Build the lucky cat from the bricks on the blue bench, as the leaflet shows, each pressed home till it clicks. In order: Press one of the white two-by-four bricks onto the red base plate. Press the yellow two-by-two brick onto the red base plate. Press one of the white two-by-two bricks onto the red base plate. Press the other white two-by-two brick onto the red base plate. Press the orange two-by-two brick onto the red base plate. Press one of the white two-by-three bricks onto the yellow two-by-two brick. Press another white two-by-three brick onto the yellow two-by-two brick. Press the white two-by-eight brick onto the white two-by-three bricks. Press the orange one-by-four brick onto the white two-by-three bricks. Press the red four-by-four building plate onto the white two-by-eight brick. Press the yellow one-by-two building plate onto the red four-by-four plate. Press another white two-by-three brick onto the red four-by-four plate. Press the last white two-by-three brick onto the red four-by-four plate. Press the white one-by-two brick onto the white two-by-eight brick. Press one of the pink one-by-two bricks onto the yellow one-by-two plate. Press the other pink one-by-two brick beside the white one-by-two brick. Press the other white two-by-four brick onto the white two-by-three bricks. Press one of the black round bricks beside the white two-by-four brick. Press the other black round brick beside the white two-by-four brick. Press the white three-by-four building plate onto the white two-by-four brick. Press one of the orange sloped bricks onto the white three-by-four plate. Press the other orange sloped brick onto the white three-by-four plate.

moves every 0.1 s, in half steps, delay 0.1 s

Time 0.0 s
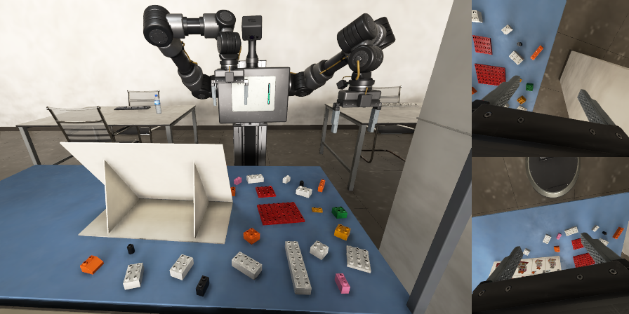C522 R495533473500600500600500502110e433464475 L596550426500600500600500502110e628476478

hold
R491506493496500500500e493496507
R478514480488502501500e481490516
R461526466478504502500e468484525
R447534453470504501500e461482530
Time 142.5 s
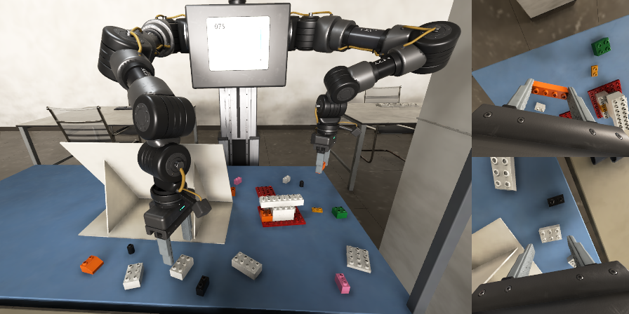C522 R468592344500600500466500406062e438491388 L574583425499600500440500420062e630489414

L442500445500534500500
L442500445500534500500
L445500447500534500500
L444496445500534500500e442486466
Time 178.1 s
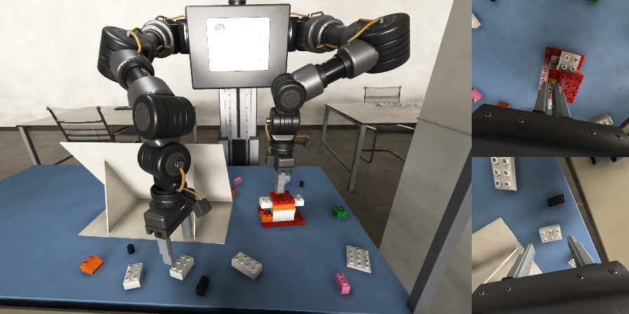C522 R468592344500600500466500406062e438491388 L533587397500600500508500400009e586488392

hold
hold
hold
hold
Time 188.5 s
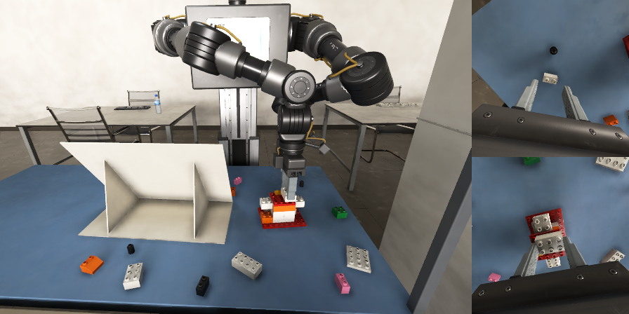C522 R537584388500600500507500400046e484488399 L550593446499600499430499428047e583507397

R500500500
R502502502
R502504502
R500504502
R500504500
hold
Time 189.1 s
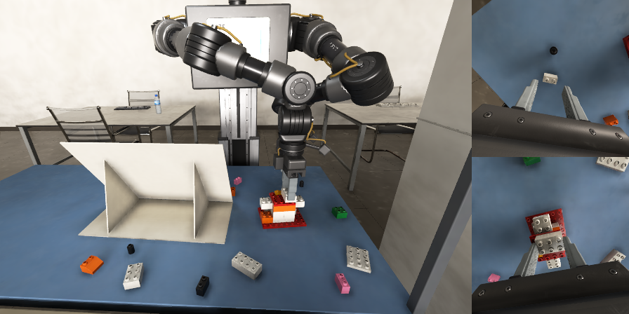C522 R537585388500600500507500400046e484488399 L550593446499600499430499428047e583507397

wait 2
R500504500
R500508500
R500514500
R500516500
R500518500
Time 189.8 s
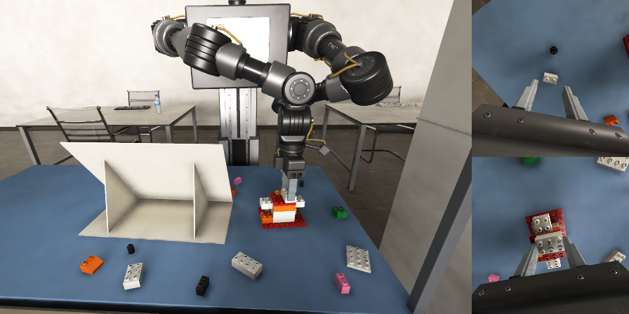C522 R537585388500600500507500400046e484489400 L550593446499600499430499428047e583507397

R500516500
R500516500
hold
hold
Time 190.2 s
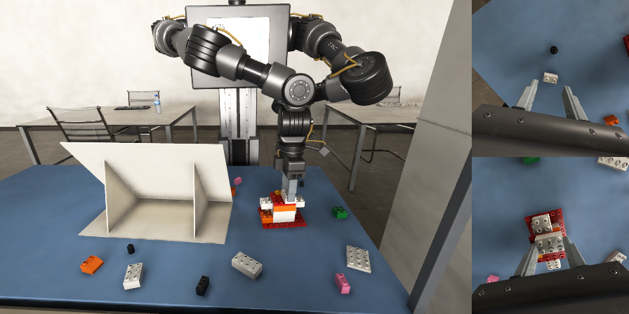C522 R537586388500600500507500400046e484489400 L550593446499600499430499428047e583507397

R502502498
hold
hold
hold
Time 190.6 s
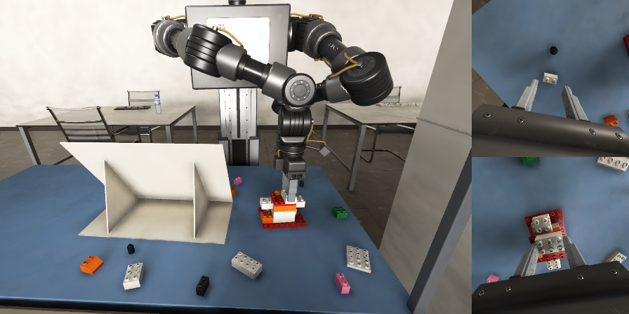C522 R538586388500600500507500400046e484489400 L550593446499600499430499428047e583507397

R500500500
hold
hold
hold
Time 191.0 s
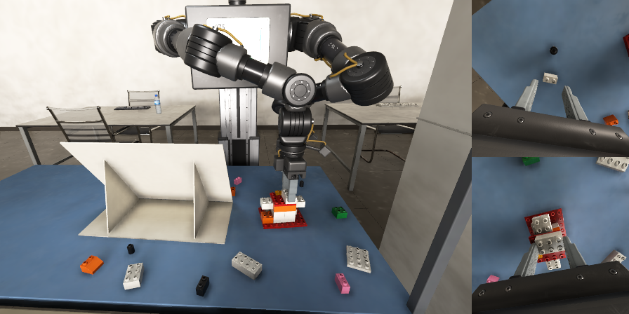C522 R538586388500600500507500400046e484489400 L550593446499600499430499428047e583507397

hold
R500500500500500500514
hold
hold
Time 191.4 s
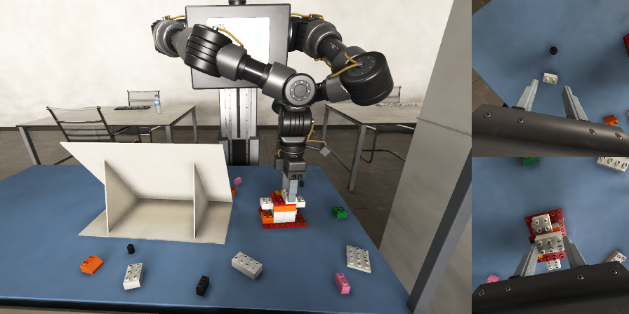C522 R538586388500600500506500400055e484489400 L550593446499600499430499428047e583507397

hold
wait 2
R500486502
R498474500
R488464483500502500500
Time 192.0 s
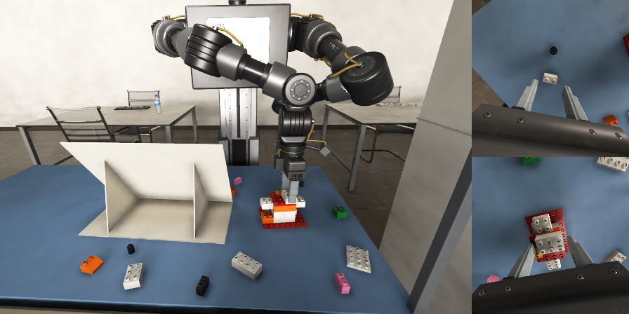C522 R538585388500600500507500400060e484489400 L550593446499600499430499428047e583507397

R476464462500504500500
R464474437500506500500
R456488426500508500500
R452496418500510500500
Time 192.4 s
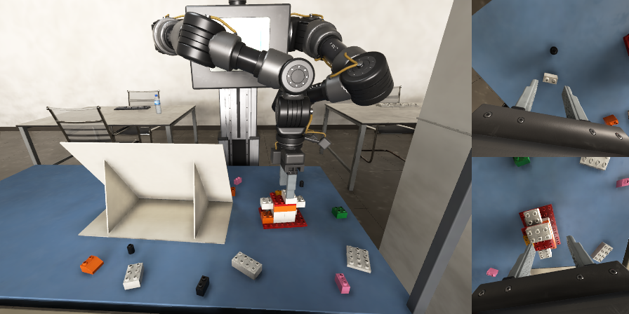C522 R532578379500600500503500400060e479483396 L550593446499600499430499428047e583507397

R450502421500510500500
R446506423500512500500
R444510425500512502500
R441510429498512500500
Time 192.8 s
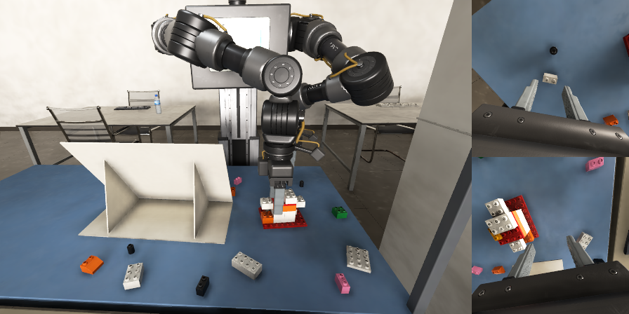C522 R521578362500600500495500400060e477484395 L550593446499600499430499428047e583507397

R440510438498512500500
R428510447500510500500
R421510456500506500500
R415508458498506500500
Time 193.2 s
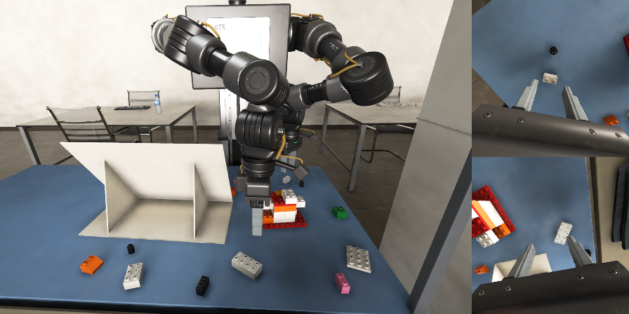C522 R510580350500600500488500401060e474486394 L550593446499600499430499428047e583507397

R416508462
R415512472500496500500
R412516485500488500500
R411518493500484500500
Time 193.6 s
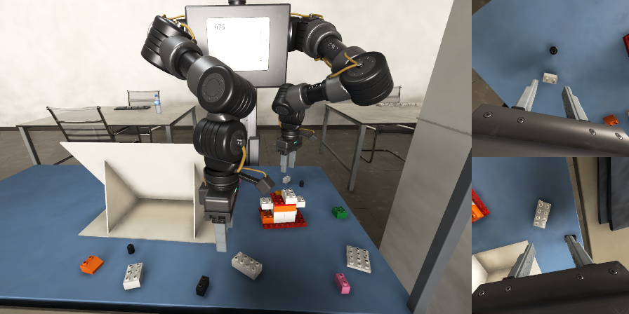C522 R492582342500600500487500401060e462487390 L550593446499600499430499428047e583507397

R409516495500484500500
R409516493500482500500
R407516493500482500500
R409516495500482500500
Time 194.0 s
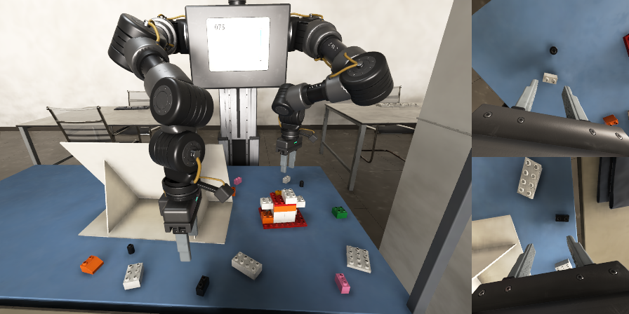C522 R470587340500600500501500400060e442486387 L550593446499600499430499428047e583507397

R411516497500482500500
R411518497500482500500
R413520497500484500500
R429516497500488500500
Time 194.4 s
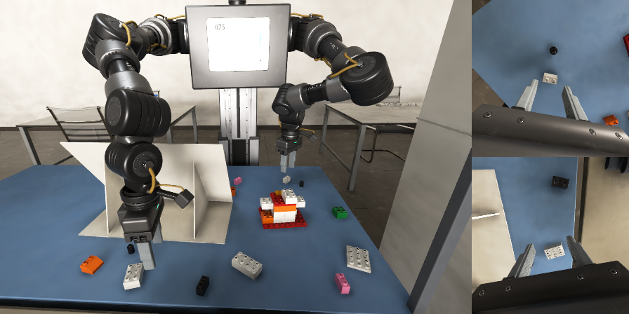C522 R451590339500600500514500401060e429487388 L550593446499600499430499428047e583507397

R450512499500490500500
R476506500
hold
hold
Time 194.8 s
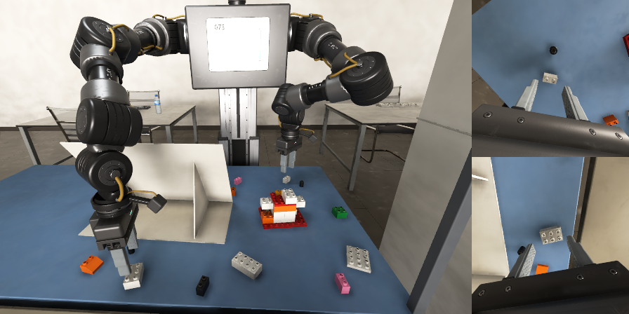C522 R442593339500600500520500402060e426487388 L550593446499600499430499428047e583507397

hold
hold
R500506500
R500516498
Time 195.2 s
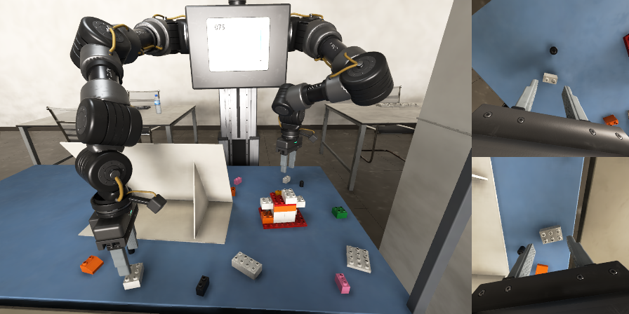C522 R442593339500600500520500402060e426488388 L550593446499600499430499428047e583507397

R500526498
R500530496
R502532496
R502532498500498500500
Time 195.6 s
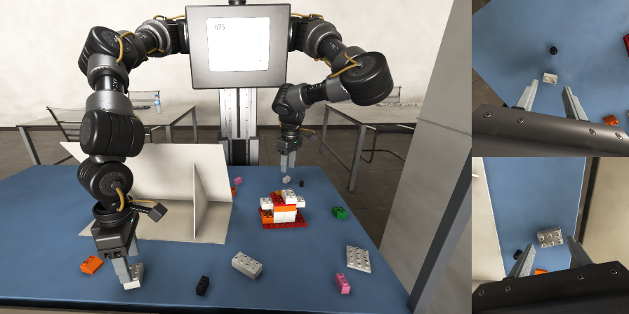C522 R442598338500600500520500402060e429492389 L550593446499600499430499428047e583507397

R500524500
R500516500
R498508500
hold
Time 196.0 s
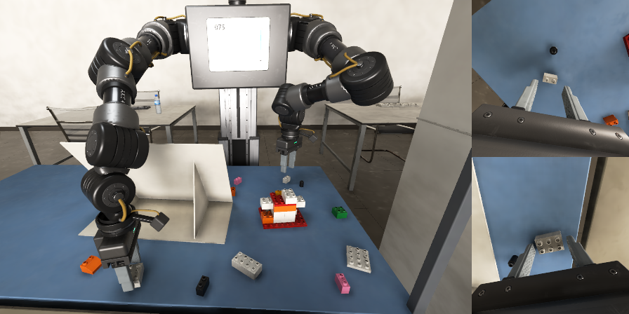C522 R442603338500600500521500402060e432497390 L550593446499600499430499428047e583507397

hold
R500500500
R500500500500500500460
R500500500500500500460
R500500500500500500460
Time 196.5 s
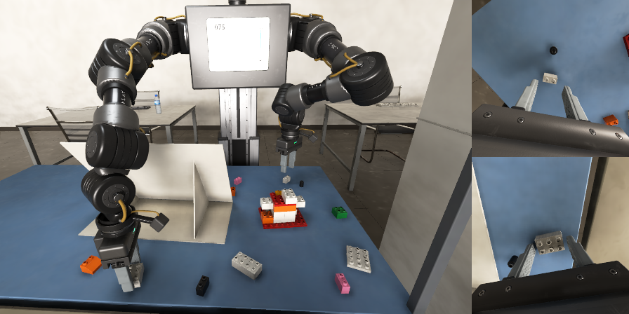C522 R442603338500600500521500402051e432498390 L550593446499600499430499428047e583507397

R500500500500500500490
R500500500500500500490
R500500500500500500490
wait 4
R500482500
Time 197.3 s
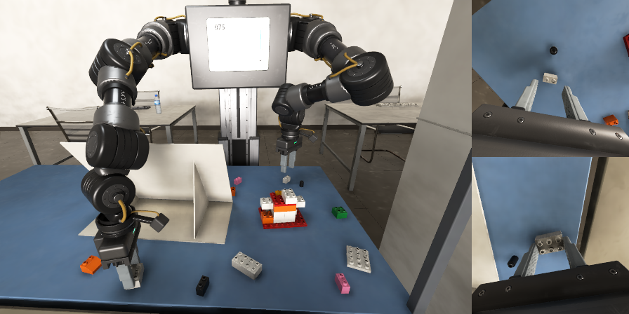C522 R442603338500600500521500402046e432498390 L550593446499600499430499428047e583507397

R502464500
R514452503500504500500
R533454505500508500500
R553458505500512500500
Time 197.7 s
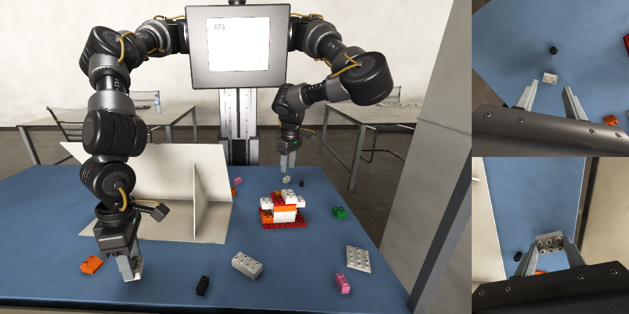C522 R444596338500600499519499402046e429492389 L550593446499600499430499428047e583507397

R567468505502514500500
R573472505502516500500
R575476505500516500500
R575478507500516500500
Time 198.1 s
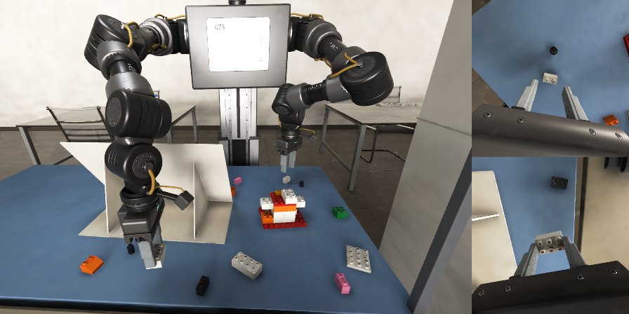C522 R460588339500600500507500400046e436486387 L550593446499600499430499428047e583507397

R577482508500516500500
R581484506500516500500
R579484506500516500500
R579484506500516500500
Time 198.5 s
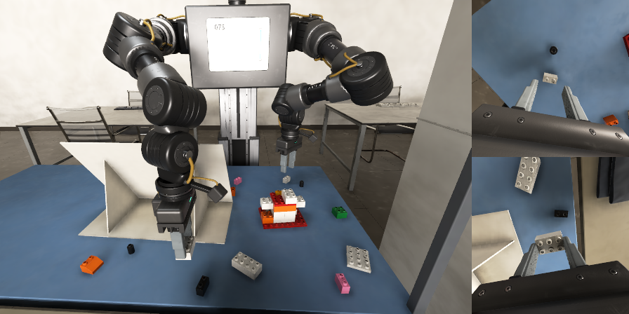C522 R477585341500600500495500400046e448486388 L550593446499600499430499428047e583507397

R579486504500516500500
R581486508500512500500
R578486512500508500500
R576488519
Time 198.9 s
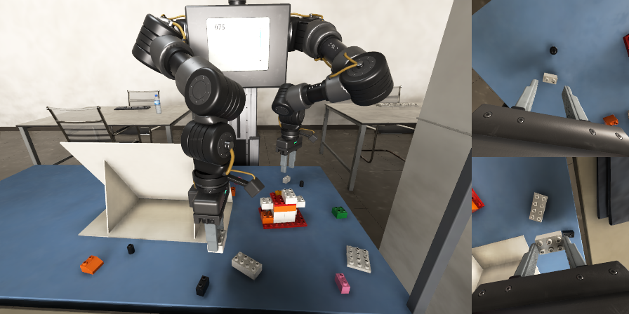C522 R493582343500600500485500401046e463486391 L550593446499600499430499428047e583507397

R575490523
R571488527500498500500
R565486532500494500500
R560484542500492500500
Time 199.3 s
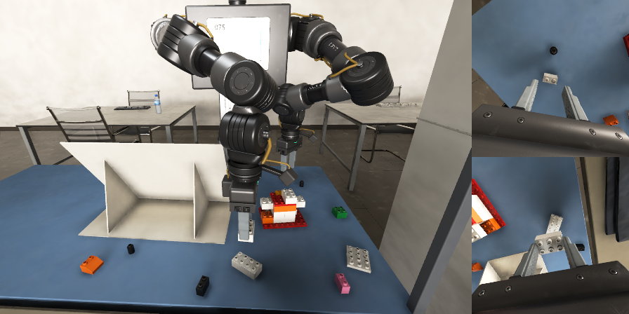C522 R507580348500600500486500401046e472486393 L550593446499600499430499428047e583507397

R555484551500492500500
R548484556500492500500
R545486564500490500500e496490496
R539486569500488500500
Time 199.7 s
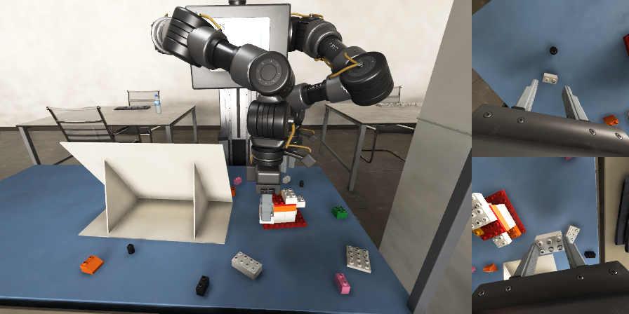C522 R519576361500600500493500400046e474482394 L550593446499600499430499428047e583507397

R531490573502488500500
R528490576502488500500
R528492576500490500500
R525500572500490500500
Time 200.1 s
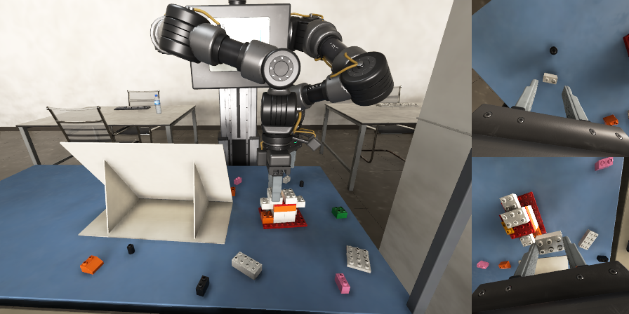C522 R526574376500600500502500400046e473480393 L550593446499600499430499428047e583507397

R521512566502492500500
R515518551
R510520535500498500500
R504514518
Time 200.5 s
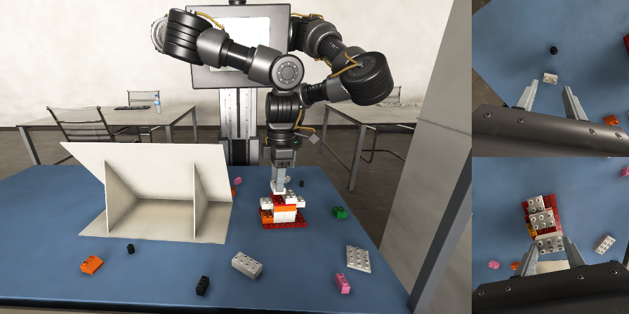C522 R529576387500600500505500400046e474482394 L550593446499600499430499428047e583507397

hold
R500500500
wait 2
R502500498
R502502496
R502506498
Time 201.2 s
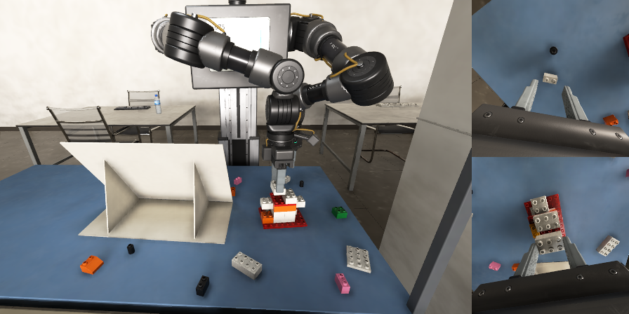C522 R529578388500600500506500400046e475484394 L550593446499600499430499428047e583507397

R500510500
R500512500
R498512500
R500512500
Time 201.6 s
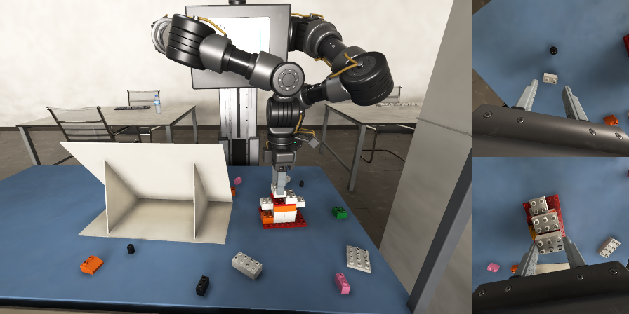C522 R529580388500600500506500400046e475485395 L550593446499600499430499428047e583507397

R500512500
R502512500
R500510500
R500508500
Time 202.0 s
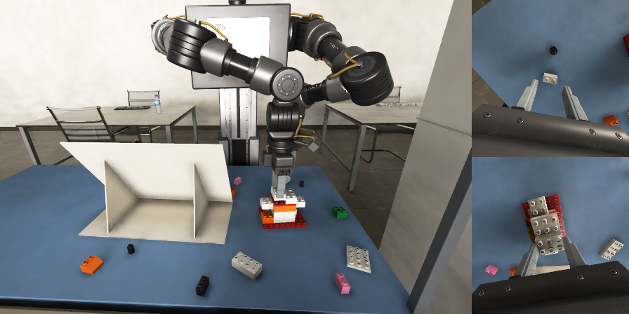C522 R529582387500600500506500400046e476487395 L550593446499600499430499428047e583507397

R500506500
hold
hold
hold
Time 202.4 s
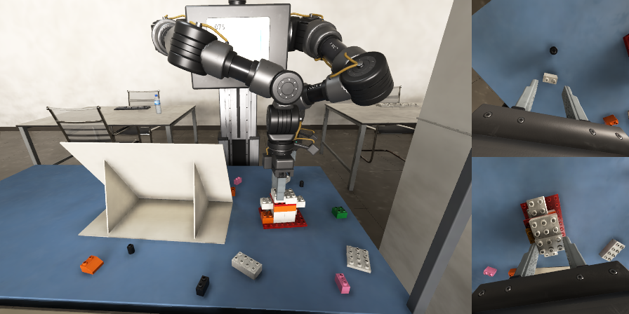C522 R530584387500600500506500400046e476488395 L550593446499600499430499428047e583507397

hold
R500502502
R500504502
hold
R500502500
R502504500
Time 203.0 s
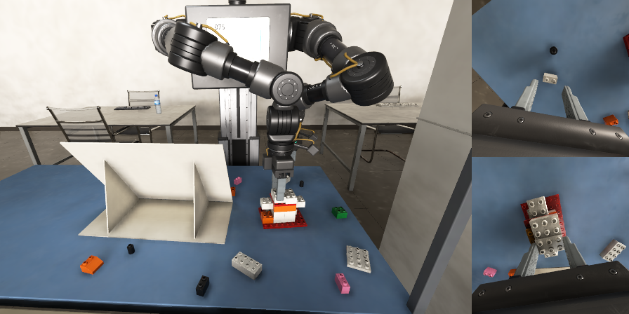C522 R530584388500600500506500400046e476488395 L550593446499600499430499428047e583507397

hold
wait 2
R500506500
R500512500
R500516500
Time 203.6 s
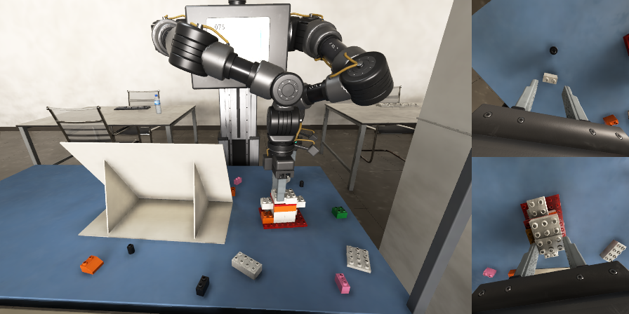C522 R530585388500600500506500400046e476488396 L550593446499600499430499428047e583507397

R500518500
R500518500
R500516500
hold
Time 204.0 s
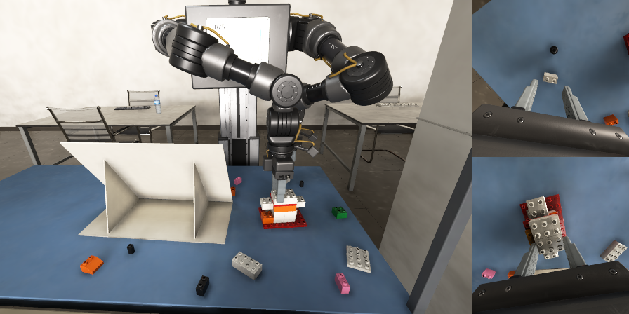C522 R530585388500600500506500400046e477489396 L550593446499600499430499428047e583507397

hold
hold
R502502498
hold
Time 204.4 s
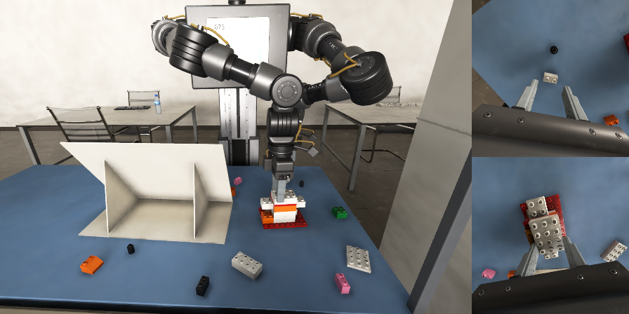C522 R530585388500600500506500400046e477489396 L550593446499600499430499428047e583507397

hold
hold
hold
R500500500
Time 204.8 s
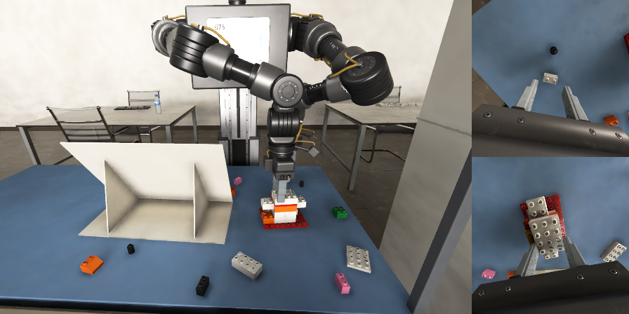C522 R530585387500600500506500400046e477489396 L550593446499600499430499428047e583507397

hold
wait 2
R500500500500500500514
hold
hold
